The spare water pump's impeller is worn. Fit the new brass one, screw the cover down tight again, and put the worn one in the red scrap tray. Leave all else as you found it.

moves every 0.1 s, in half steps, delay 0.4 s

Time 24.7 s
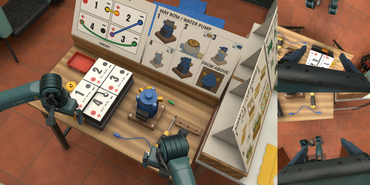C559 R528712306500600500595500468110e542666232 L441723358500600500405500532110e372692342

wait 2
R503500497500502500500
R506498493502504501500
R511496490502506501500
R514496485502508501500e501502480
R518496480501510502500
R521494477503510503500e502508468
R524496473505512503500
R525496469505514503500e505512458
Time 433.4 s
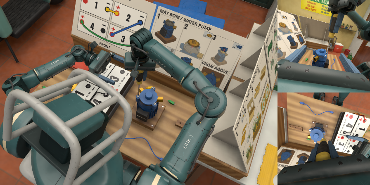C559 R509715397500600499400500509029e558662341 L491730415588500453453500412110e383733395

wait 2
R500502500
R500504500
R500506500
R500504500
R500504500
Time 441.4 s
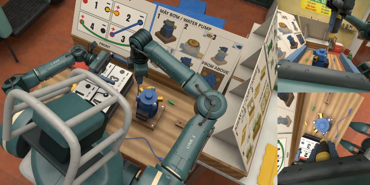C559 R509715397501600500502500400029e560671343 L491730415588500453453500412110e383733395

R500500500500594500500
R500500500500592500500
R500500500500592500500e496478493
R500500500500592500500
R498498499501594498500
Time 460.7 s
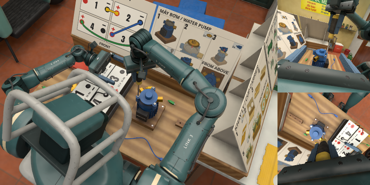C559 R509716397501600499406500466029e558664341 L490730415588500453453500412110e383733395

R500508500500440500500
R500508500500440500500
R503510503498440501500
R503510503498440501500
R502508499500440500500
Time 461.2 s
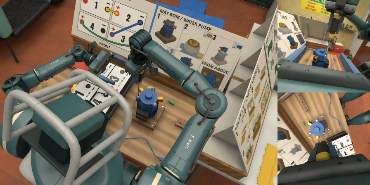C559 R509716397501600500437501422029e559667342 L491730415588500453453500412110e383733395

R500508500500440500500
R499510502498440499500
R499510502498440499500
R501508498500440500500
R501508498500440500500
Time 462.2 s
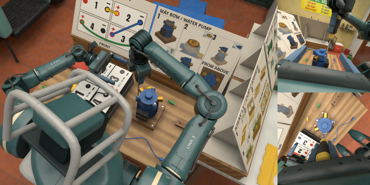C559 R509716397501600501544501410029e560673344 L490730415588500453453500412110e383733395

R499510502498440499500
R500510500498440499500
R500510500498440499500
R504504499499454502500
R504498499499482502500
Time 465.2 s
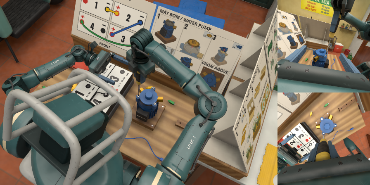C559 R509714397500600501557500418029e561673344 L491730415588500453453500412110e383733395

R500500500500586500500e495482495
R500500500500588500500
R500498500500586500500
R500498500500586500500
R498500499500586500500
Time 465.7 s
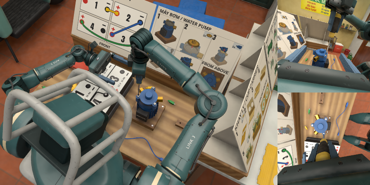C559 R509714397501600500480500402029e560671343 L491730415588500453453500412110e383733395

R500500500500588500500
R500500500500588500500
R500500500500586500500
R500498500500586500500
R500498500500586500500e495478495
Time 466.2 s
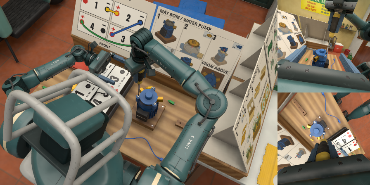C559 R509714397501600499412500453029e559666342 L491730415588500453453500412110e383733395

R500500500500570500500
R501500498500534500500
hold
hold
hold
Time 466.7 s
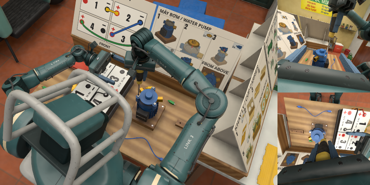C559 R509714397500600499403500523029e558663341 L491730415588500453453500412110e383733395

hold
hold
R499500502
hold
hold
R498500499
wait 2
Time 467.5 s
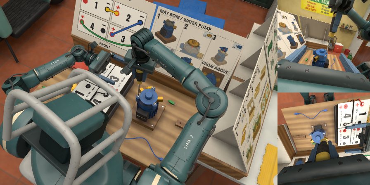C559 R509714397500600499407500538029e558662340 L491730415588500453453500412110e383733395

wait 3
R500500500
R500502500
R500504500
R500506500
R500506500
R500506500
R500506500
hold
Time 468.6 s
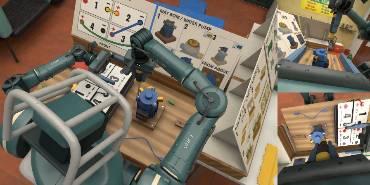C559 R509715397500600499407500538029e558662340 L491730415588500453453500412110e383733395

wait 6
R500508500
hold
R500510500500488500500
R500510500500466500500
R500508500500450500500
R499508502498446499500
R499508502498446499500
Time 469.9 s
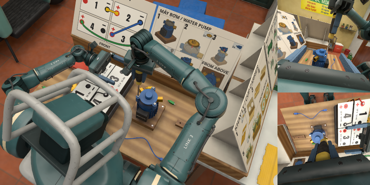C559 R509716397500600499407500538029e558662341 L490730415588500453453500412110e383733395

R500508500500446500500
R500510500500444500500
R500510500500444500500
R500508500500444500500
R502508501499444502500
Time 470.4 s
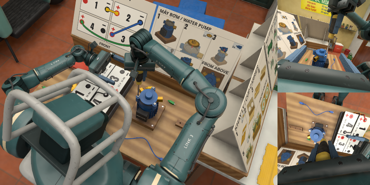C559 R509716397501600499400501498029e558665342 L490730415588500453453500412110e383733395

R504508501499444502500
R500510500500446500500
R500508500500444500500
R499508502498444499500
R499510502498444499500
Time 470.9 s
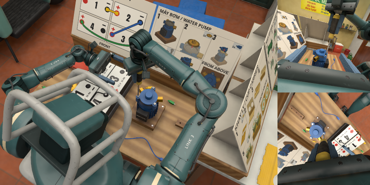C559 R509716397501600500416500446029e560668342 L490730415588500453453500412110e383733395

R500510500500444500500
R500508500500444500500
R500508500500446500500
R499508502498446499500
R500510500500444500500
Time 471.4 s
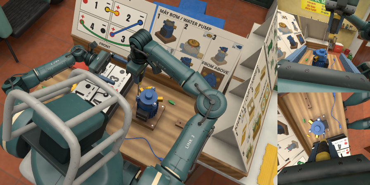C559 R509716397501600500448500415029e559670343 L490730415588500453453500412110e383733395

R504508501499444502500
R504508501499444502500
R499508502498444499500
R498510499501444498500
R500510500500444500500
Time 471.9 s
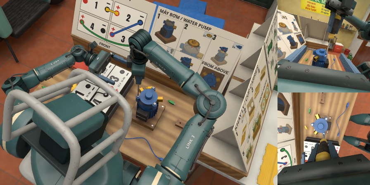C559 R509716397501600501500501400029e560672344 L490730415588500453453500412110e383733395

R500508500500444500500
R499508502498446499500
R499508502498446499500
R500510500500444500500
R500510500500444500500
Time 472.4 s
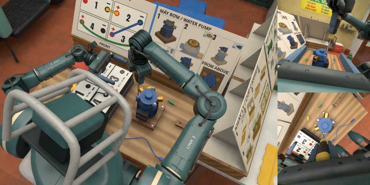C559 R509716397501600501549501413029e561674344 L490730415588500453453500412110e383733395

R500508500500444500500
R499508502498444499500
R499504502498458499500
R501498498500484500500
R504498499499502502500
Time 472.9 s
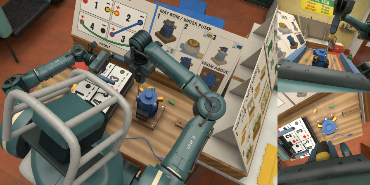C559 R509716397501600501584500446029e561676345 L490730415588500453453500412110e383733395

R504498501499508502500
R500498500500508500500
R498496499
R498494499
R500494500
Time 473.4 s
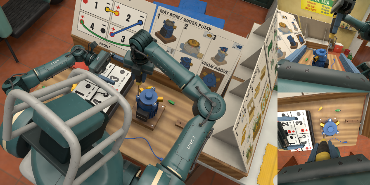C559 R509715397500600501594501465029e561677345 L491730415588500453453500412110e383733395

hold
hold
hold
hold
hold
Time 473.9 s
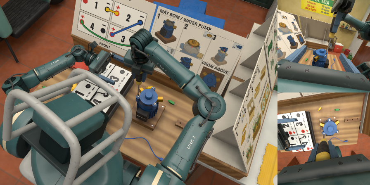C559 R509714397500600501593500462029e561676345 L491730415588500453453500412110e383733395

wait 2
R500500500500520500500
R500500500500556500500
R500498500500582500500
R500498500500592500500
R498500499500594500500
R498500499500592500500
R500500500500592500500
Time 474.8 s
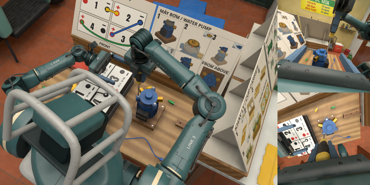C559 R509714397501600501574500433029e560675345 L491730415588500453453500412110e383733395

R499500502500592500500
R500500500500592500500
R500500500500592500500
R501498498502594501500e500482492
R502498501500592500500
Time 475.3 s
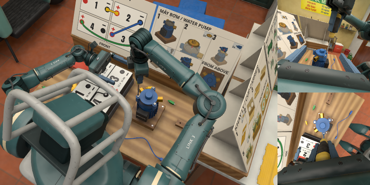C559 R509714397501600500498500400029e560673344 L491730415588500453453500412110e383733395

R500498500500592500500
R500500500500592500500
R501500498500592500500
R501500498500592500500
R500500500500594500500
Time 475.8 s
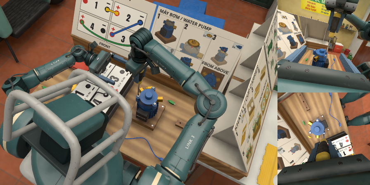C559 R509714397501600499429500430029e559670343 L491730415588500453453500412110e383733395

R500498500500592500500
R500500500500592500500
R500500500500592500500e496476493
R500500500500592500500
R501498498500592500500
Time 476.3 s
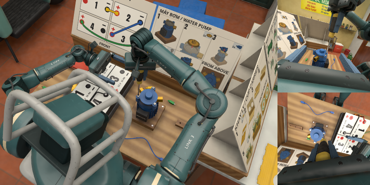C559 R509714397500600499400500508029e559666342 L491730415588500453453500412110e383733395

R498498499500594500500
R500498500500592500500
R500500500500592500500
R500500500500592500500
R498500499500592500500
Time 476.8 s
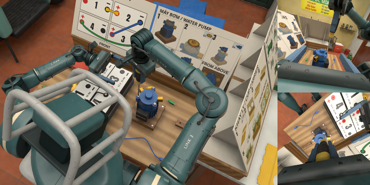C559 R509714397499600500447500585029e558660340 L491730415588500453453500412110e383733395

R499500502498592499500
R500498500500572500500
R500498500500536500500
R500498500500510500500
hold
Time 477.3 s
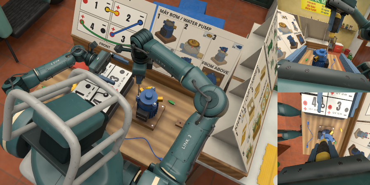C559 R509714397499600500529500596029e555655338 L491730415588500453453500412110e383733395

hold
hold
R500500500
hold
hold
R499500502
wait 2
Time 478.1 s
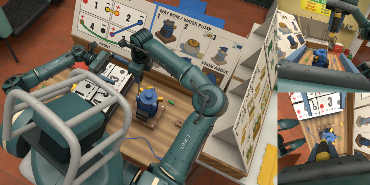C559 R509714397499600500544500590029e555654338 L491730415588500453453500412110e383733395

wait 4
R500500500
R500502500
R500506500
R500506500
R500506500
R500504500
R501506498
hold
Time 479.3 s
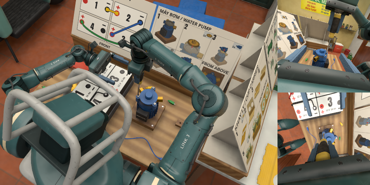C559 R509715397499600500544500590029e555654338 L491730415588500453453500412110e383733395

hold
hold
R500504500
hold
R500506500
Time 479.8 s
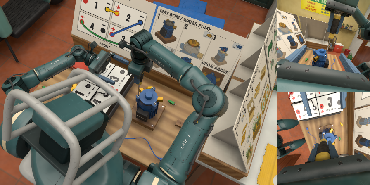C559 R509716397499600501544500590029e555654338 L490730415588500453453500412110e383733395

R500508500
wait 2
R501510498500488500500
R501510498500464500500
R501510498500446500500
R500508500498440499500
R500508500498440499500
R499510502498440499500
R500510500500440500500
